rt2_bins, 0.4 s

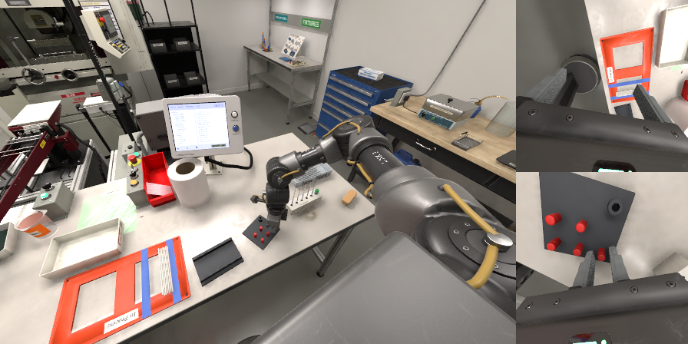R 442 -309 28, 0 0 -100, 73 -68 0, 24. L 421 402 348, 1 -1 -100, 87 -50 1, 110. Base. Camera 122 -43 720, 62 -37 -69, -51 -86 0

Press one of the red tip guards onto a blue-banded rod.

0 128 128 125 128 128 128 200 128 128 128 128 128 128 0 128 128 128
